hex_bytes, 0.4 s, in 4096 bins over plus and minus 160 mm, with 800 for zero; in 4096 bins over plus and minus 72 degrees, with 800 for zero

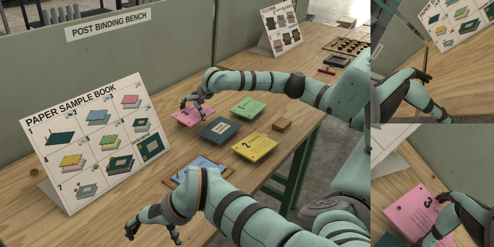R 36 638 1039, 4 100 4, -72 0 69, 81, tips 13 -18 100, 18 97 99, 3 96 102. L -59 567 420, 0 100 0, 98 0 -21, 81, tips 13 10 103, 18 -89 104, 3 -90 105. Base. Camera 711, 1 55 84, 100 -1 0

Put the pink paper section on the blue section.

A5C4197EF8047FE7EA000800800800800800800800800800800800800800800800000800800800800800800800800800800800800
